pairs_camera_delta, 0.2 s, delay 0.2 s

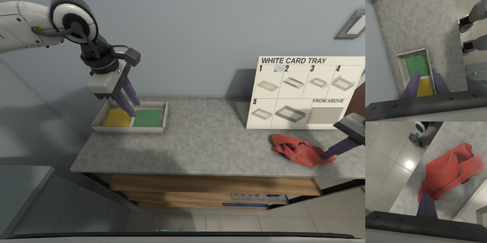R 553 129 481, 0 66 76, -40 -69 60, 0. L -171 -48 443, 7 51 86, -8 86 -51, 40. Base. Head 0 49. Camera 1354, 0 -66 -75

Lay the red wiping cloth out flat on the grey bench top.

R: position x=+12 y=+19 z=-13 rotation rx=-0.7 ry=+7.2 rz=+8.1 | L: position x=+1 y=+0 z=+0 | base forward=+0 left=+0 turn_left=+0.0
